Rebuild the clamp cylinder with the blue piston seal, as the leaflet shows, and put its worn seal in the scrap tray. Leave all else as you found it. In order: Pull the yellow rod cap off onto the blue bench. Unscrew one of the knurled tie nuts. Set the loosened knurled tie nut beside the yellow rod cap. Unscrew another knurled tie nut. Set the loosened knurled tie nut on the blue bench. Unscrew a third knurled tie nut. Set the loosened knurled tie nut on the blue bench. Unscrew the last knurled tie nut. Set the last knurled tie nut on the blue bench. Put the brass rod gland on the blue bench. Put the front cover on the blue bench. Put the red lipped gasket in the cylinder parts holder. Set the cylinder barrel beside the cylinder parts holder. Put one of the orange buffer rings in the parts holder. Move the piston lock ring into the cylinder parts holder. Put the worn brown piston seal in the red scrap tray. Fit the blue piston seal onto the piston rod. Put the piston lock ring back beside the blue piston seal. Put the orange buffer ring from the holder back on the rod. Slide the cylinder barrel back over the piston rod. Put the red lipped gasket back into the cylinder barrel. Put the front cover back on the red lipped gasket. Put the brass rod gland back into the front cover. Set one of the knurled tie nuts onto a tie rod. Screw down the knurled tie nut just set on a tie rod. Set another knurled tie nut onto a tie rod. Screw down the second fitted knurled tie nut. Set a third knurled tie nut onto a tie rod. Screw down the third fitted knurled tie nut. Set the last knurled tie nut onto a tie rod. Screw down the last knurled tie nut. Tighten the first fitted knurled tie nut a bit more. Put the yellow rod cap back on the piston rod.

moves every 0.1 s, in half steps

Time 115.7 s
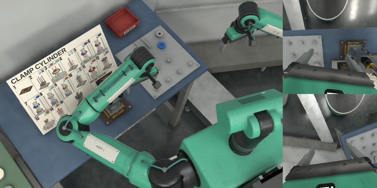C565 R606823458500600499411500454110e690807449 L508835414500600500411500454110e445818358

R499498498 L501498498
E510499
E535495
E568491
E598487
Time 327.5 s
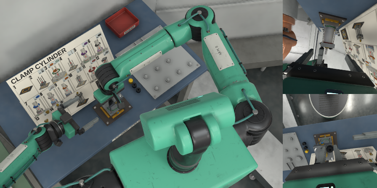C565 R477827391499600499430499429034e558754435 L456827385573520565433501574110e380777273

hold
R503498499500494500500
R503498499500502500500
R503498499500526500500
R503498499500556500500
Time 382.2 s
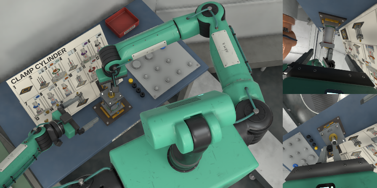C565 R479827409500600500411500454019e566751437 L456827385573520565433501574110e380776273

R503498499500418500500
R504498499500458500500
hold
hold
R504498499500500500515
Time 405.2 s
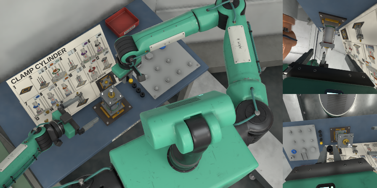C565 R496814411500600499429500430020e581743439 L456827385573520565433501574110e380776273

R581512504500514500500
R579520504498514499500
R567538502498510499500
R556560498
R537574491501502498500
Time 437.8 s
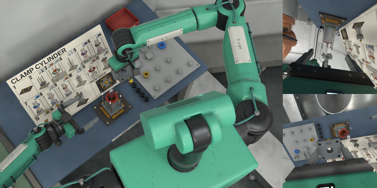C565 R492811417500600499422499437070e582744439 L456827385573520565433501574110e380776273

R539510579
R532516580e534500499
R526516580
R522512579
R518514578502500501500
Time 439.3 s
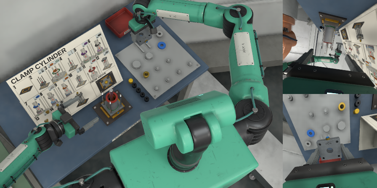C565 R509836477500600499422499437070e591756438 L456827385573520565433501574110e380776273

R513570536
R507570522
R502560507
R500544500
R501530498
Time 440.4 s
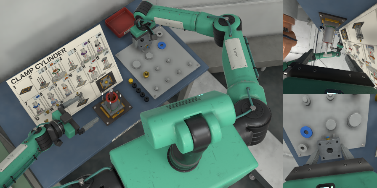C565 R510856482500600499422499437070e585766436 L456827385573520565433501574110e380776273

R501504498
R501506496
R501506496
hold
R501500496
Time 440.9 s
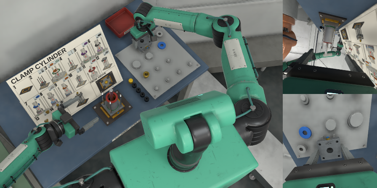C565 R510858482500600499422500437070e584767436 L456827385573520565433501574110e380776273

R503500497
R503500497
R503500499
hold
R501500498
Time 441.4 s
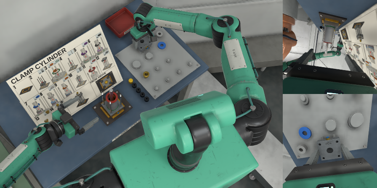C565 R510858482500600499422500437070e584767436 L456827385573520565433501574110e380776273

hold
R503496499
hold
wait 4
R501498498
hold
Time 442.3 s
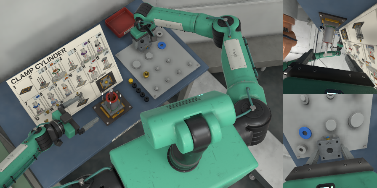C565 R510858482500600499422500437070e584767436 L456827385573520565433501574110e380776273

hold
R501500498500500500515
hold
hold
hold
hold
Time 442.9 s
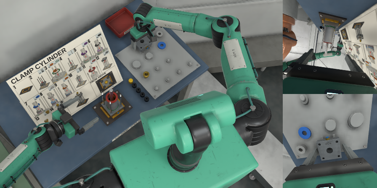C565 R510858482500600499422500437085e584768436 L456827385573520565433501574110e380776273

hold
R501486498
R501470498
R503452499
R503440497
R502428488500502500500
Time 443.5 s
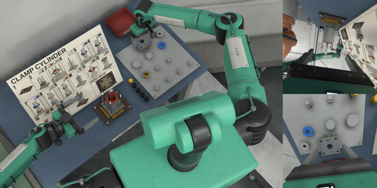C565 R510850482500600499422500437085e587763437 L456827385573520565433501574110e380776273

R497424472500506500500
R493430453500518500500
R489442439500528500475
R491450427500534500500
R492450423500534500500
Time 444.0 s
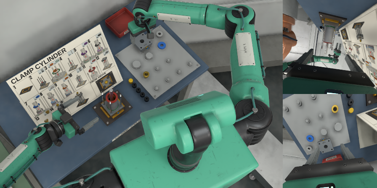C565 R508833469500600500412500452061e594755438 L456827385573520565433501574110e380776273

R491450421497532501500
R490452425497532501500
R490454423498534499500
R490456423498534499500
R490456423500532500500
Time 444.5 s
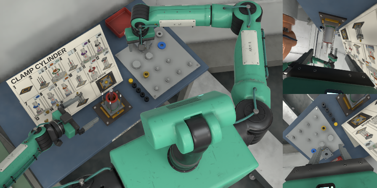C565 R505821449500600500402500481060e597750438 L456827385573520565433501574110e380776273

R492460423500534500500e495478503
R487464426499536502500e484482503
R478468427497536501500
R471476431498536499500
R466484433498538499500
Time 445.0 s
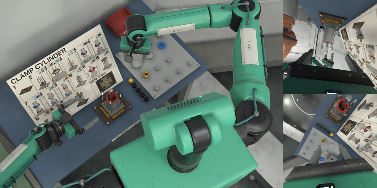C565 R500812430499600500401499513060e593746439 L456827385573520565433501574110e379777273

R462494437500538500500
R462498443500538500500
R462500445500538500500
R460498444499538502500
R460498442499536502500
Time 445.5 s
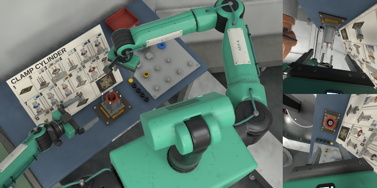C565 R489812415500600500412500547060e579747439 L456827385573520565433501574110e379777273

R462496443499536502500
R464498445500538500500
R465504448500538500500
R473530461500528500500
R483556475499518502500
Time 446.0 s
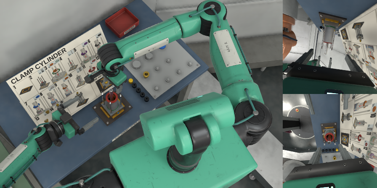C565 R479814402500600500431499572060e565750437 L456827385573520565433501574110e379777273

R493568489499512502500
R499562497499508502500
R502544501500506500500
R503530499
R503514499
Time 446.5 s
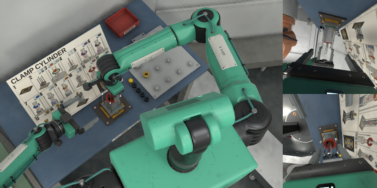C565 R478828401500600500436500577060e563758436 L456827385573520565433501574110e380777273

hold
hold
R504502499499500502496
R504504499
R503508499
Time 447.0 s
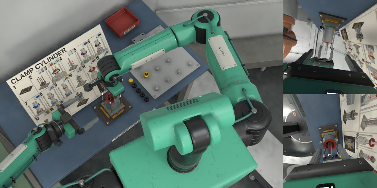C565 R478829401499600500436500577056e564759436 L456827385573520565433501574110e379777273

R501510498
R503512499
R503512499
R503512497
R503514497
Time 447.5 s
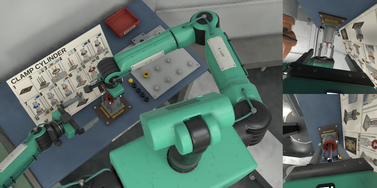C565 R478833400499600500436500577056e563761435 L456827385573520565433501574110e379777273

R503512499
R503508499
R503504499
R503502499502502501500
hold
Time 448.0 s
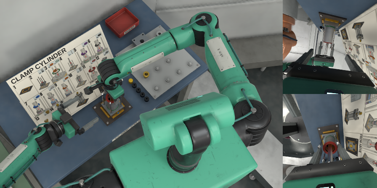C565 R478835400499600500437499577056e563762435 L456827385573520565433501574110e380777273

R503500499500500500500
hold
hold
R503498499500500500497
hold
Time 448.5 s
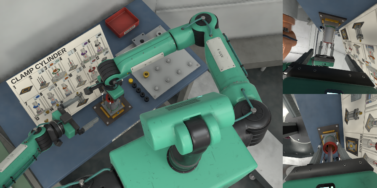C565 R478835400499600500437499577053e563763435 L456827385573520565433501574110e380777273

R503498499500500500497
hold
R503498499500500500497
hold
R502498501499500502497
hold
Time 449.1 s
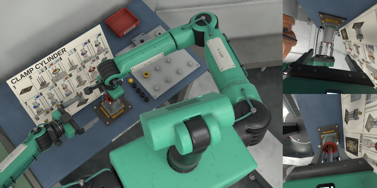C565 R478835400499600500437499577049e563763435 L456827385573520565433501574110e380777273

R504498499
hold
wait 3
R502496501
hold
R502494501
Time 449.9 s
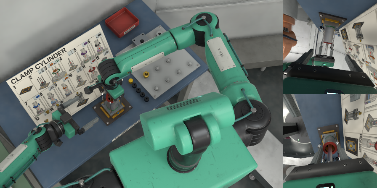C565 R478835400499600500437499577049e563762435 L456827385573520565433501574110e380777273

R503492499
R503490499
R503490499
R504490499
R504490499
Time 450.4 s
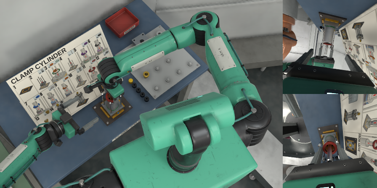C565 R478833400499600500437499577049e564761435 L456827385573520565433501574110e380777273

R503492499501500498500
hold
R503496497
hold
hold
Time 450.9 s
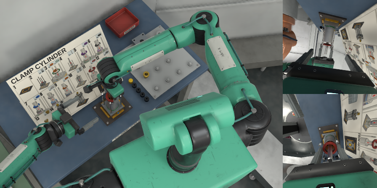C565 R478832400500600500437500577049e563761436 L456827385573520565433501574110e379777273

hold
R503486499
R504472499
R502464501
R502462501
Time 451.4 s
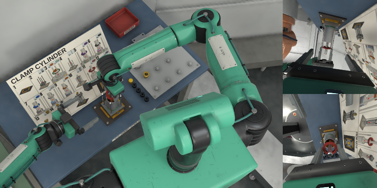C565 R478827401499600500437500577049e564758436 L456827385573520565433501574110e380777273

R500464500
R500464500e499476502
R499464502
R502464501
R504468499
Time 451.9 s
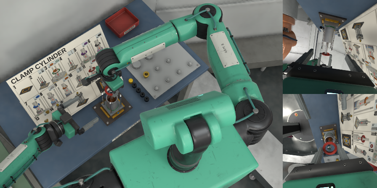C565 R478818401499600500437500577049e563753437 L456827385573520565433501574110e380776273

R506464502
R509462505499504502500
R513460513499508502500
R526474528500520500500
R538492538500532500500
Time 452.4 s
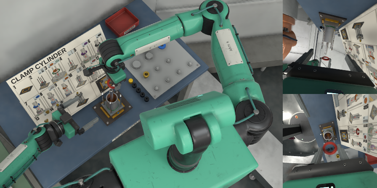C565 R482810405499600500445500584049e568748438 L456827385573520565433501574110e380776273

R545504543500538500500
R546506545500538500500
R545504547500538500500
R543502548500538500500
R543506548500538500500
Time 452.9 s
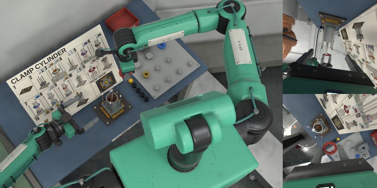C565 R493811418499600500477500597049e582749439 L456827385573520565433501574110e380776273

R542512550500538500500
R544516551501538498500
R542516550501538498500
R537518553500538500500e537504496
R531522557502538501500e533504496
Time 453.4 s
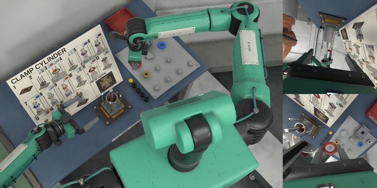C565 R503816432499600500512500599049e594751438 L456827385573520565433501574110e380776273

R531528559502538501500
R531534557500538500500
R531534557500540500500
R531534557500538500500
R531534559502538501500
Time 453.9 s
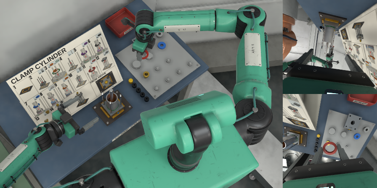C565 R510825448500600500546500589049e601754437 L456827385573520565433501574110e380776273

R529534556502538501500
R529532556500538500500
R530532555500538500500
R524534546502536501500
R518538536502532501500
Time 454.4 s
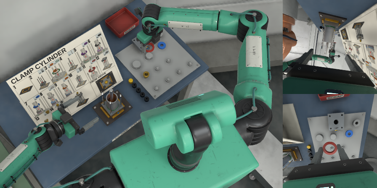C565 R517835462500600501573500568049e605759436 L456827385573520565433501574110e380776273

R512556527500520500500
R509572522
R507574511
R503564503e482524496
R503546499502500501500
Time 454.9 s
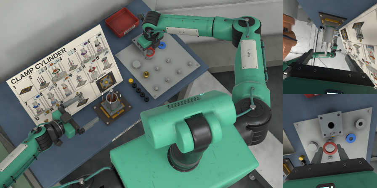C565 R518852466500600500577500564049e602766435 L456827385573520565433501574110e380776273

R503530497
R503514497
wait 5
R501498498
hold
hold
hold
R501500498
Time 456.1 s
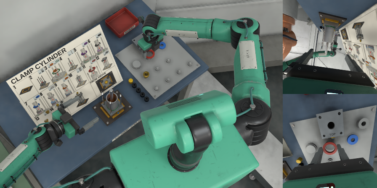C565 R519855466500600501577500563049e601768434 L456827385573520565433501574110e380776273

R501502498
R501504498
R501506498
R501506498
hold
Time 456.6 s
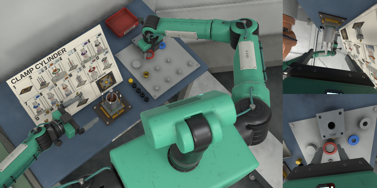C565 R518856466500600501577500563049e600769434 L456827385573520565433501574110e380776273

R503502497
hold
hold
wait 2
R502500501
hold
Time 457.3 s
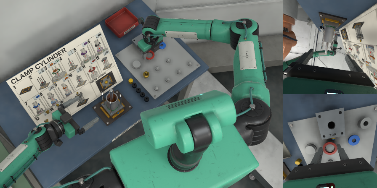C565 R519857466500600501577500563049e600769434 L456827385573520565433501574110e380776273

R503500499
R503500499
hold
hold
R501500498
R501502498
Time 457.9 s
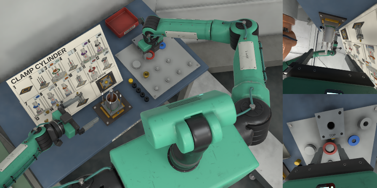C565 R519858466500600501577500563049e600769434 L456827385573520565433501574110e380776273

hold
R503500499
hold
R503500499
R503502497
hold
R503498499
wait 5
R501498496
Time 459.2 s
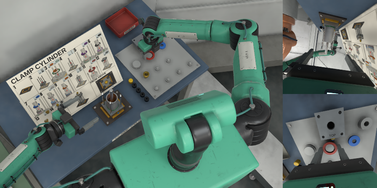C565 R519858466500600501577500563049e600769434 L456827385573520565433501574110e380776273

R501498496501500498500
R501498496
hold
R501500496
hold
R501498498
R501498496
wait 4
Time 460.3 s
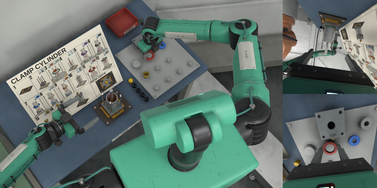C565 R519858466500600501577499563049e600769434 L456827385573520565433501574110e380776273

R501498496500500500512
hold
hold
hold
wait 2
R503486499
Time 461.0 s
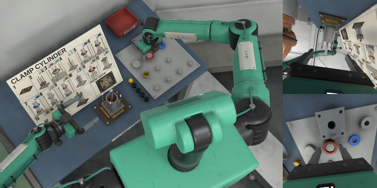C565 R519858466501600501577499563061e600769434 L456827385573520565433501574110e380776273

R503470499
R503452499
R501440496
R499426496
R496418492
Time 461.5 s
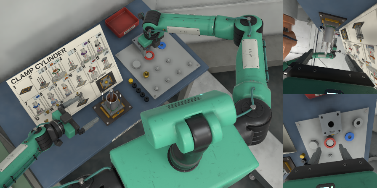C565 R519846465500600501577499563061e603764435 L456827385573520565433501574110e380776273

R492416485
R487420475
R477430461
R469442447
R462452437
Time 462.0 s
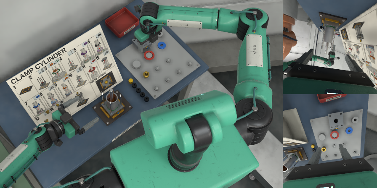C565 R514826457500600501577499563061e603756436 L456827385573520565433501574110e380776273

R458458431
R457462428e463484509
R455464428
R457464428
R457468428
